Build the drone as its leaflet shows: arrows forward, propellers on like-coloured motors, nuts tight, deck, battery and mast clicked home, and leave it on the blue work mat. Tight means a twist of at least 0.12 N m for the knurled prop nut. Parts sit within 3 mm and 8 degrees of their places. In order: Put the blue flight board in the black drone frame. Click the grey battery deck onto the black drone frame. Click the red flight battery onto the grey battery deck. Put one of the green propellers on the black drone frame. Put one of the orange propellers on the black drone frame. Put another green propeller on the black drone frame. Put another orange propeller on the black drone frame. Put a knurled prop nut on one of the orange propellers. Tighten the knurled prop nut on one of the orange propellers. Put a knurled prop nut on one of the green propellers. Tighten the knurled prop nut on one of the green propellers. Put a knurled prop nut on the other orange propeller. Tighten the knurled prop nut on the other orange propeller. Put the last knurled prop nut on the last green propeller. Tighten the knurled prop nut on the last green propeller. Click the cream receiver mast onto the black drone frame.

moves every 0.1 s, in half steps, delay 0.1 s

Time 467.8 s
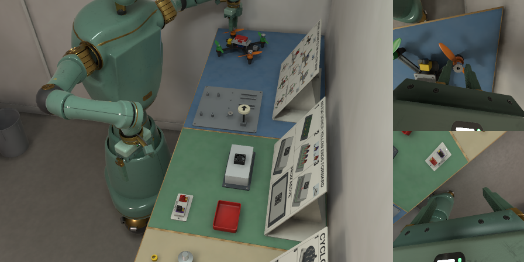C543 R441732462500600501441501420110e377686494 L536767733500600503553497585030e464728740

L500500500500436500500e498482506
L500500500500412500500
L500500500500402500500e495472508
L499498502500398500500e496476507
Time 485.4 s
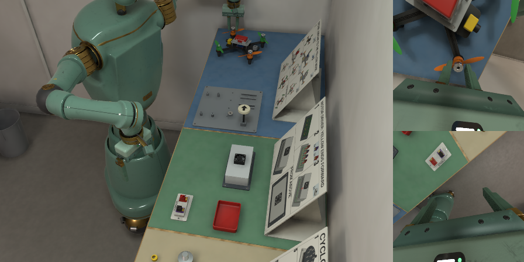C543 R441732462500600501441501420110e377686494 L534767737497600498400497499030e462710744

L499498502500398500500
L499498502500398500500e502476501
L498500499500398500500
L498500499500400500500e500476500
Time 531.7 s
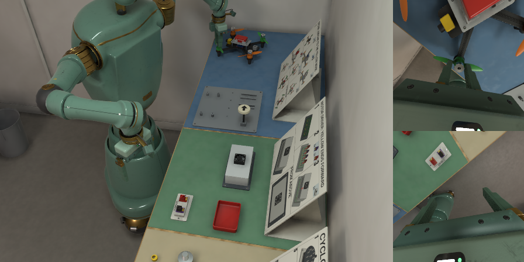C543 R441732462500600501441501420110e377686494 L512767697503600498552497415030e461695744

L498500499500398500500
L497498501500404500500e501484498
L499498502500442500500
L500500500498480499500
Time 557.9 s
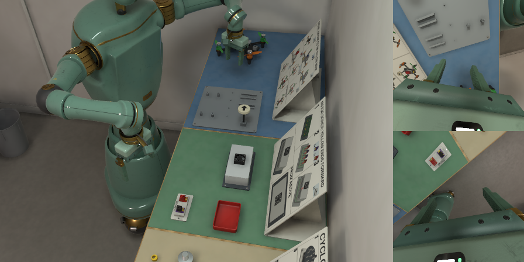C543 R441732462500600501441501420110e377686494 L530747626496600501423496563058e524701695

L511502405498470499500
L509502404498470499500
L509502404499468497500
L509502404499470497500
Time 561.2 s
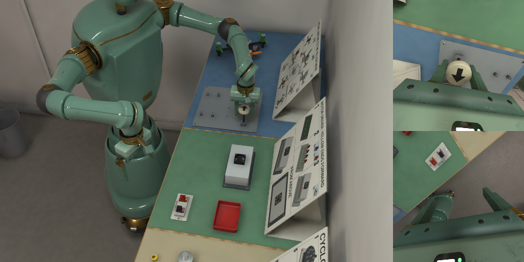C543 R441732462500600501441501420110e377686494 L535770566496600499402497520049e522711635

L499498502500500500490
hold
hold
hold
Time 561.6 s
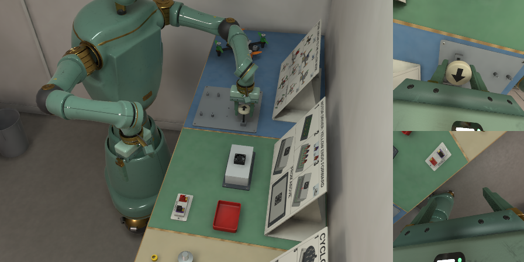C543 R441732462500600501441501420110e377686494 L535770566497600499402497520049e522711635

hold
L500482500
L500462500
L499440502
L498426503
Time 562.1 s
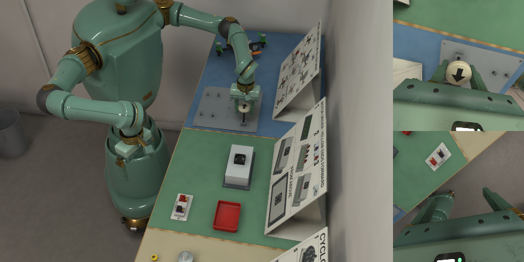C543 R441732462500600501441501420110e377686494 L535764566497600499402497520049e523707635

L500412512500496500500
L503410528502490501500
L509428556502482501500
L515452581500474500500
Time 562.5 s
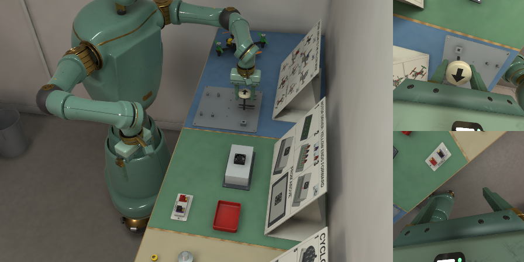C543 R441732461500600501441501420110e377686494 L535746570497600498401497515049e525696641

L520476596502470501500
L519490600502470501500
L519494600502470501500
L520496603502468501500
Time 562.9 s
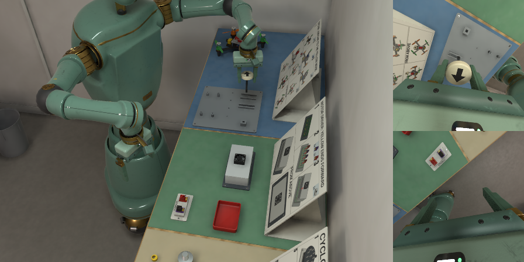C543 R441732462500600501441501419110e377686494 L539741590498600497400498493049e529693662

L520496606502468501500
L520496606502470501500
L520496603502470501500
L518496602502470501500
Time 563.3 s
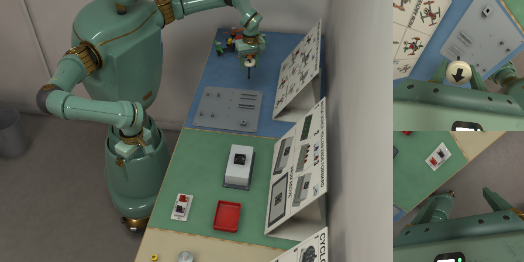C543 R441732462500600501441501420110e377686494 L543740612499600497404498470049e527692683

L519496605502470501500
L519496607502470501500
L520496606502468501500
L520498603502468501500
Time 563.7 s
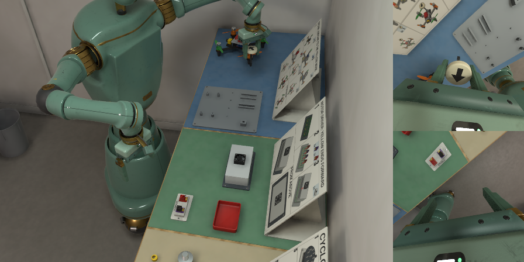C543 R441732462500600501441501420110e377686494 L546739634499600497413497450049e521694701

L518498602502470501500
L518496602502470501500
L520494603500470500500
L518496602500470500500
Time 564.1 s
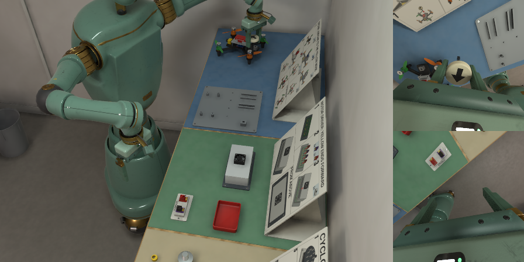C543 R441732462500600501441501420110e377686494 L549738653499600496425497434049e515696712

L518496602502470501500
L521496604503468499500
L521496604503470499500
L520500603502474501500
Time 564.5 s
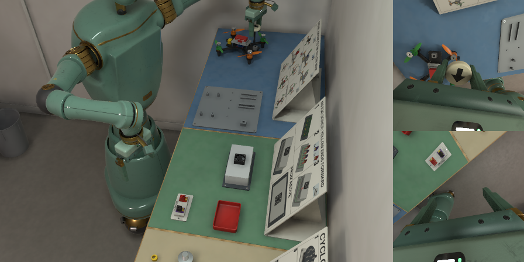C543 R441732462500600501441501420110e377686494 L554737677500600496445497417049e504701725

L518516597
L516538586501494498500
L510558554501498498500
L504568524
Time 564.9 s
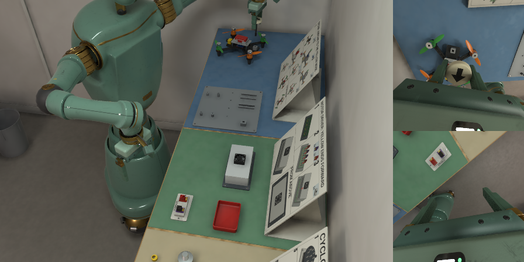C543 R441732462500600501441501420110e377686494 L557741694500600496453496412049e499704729

L500560504
L498544499e493510503
L498524499e496508500
Le498504499
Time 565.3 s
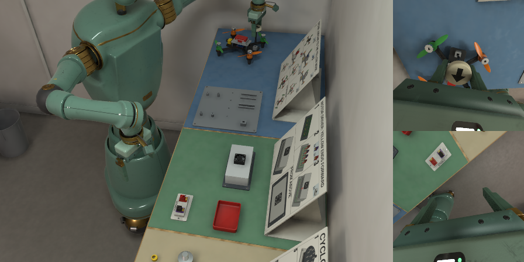C543 R441732462500600501441501419110e377687494 L558755697500600497453497412049e496706731

hold
L499498502
L499500502
L501506503
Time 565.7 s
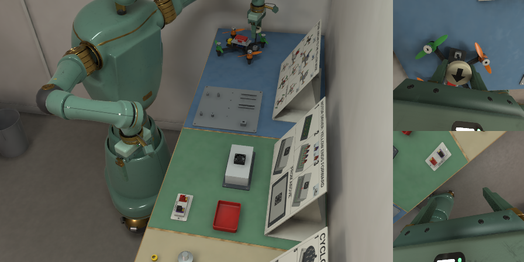C543 R440732462500600501441501420110e377686494 L558755697500600496453497412049e496706731

L501512503
L500512500
L500510500
L500506500
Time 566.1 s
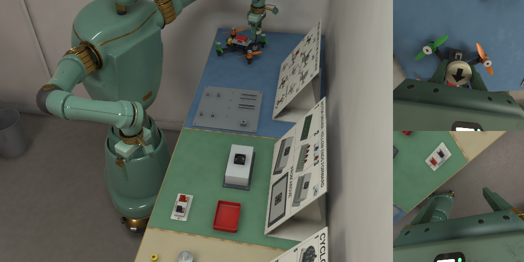C543 R441732462500600501441501420110e377686494 L558757697500600497453497412049e496706731

hold
hold
hold
L500502500
L499504502
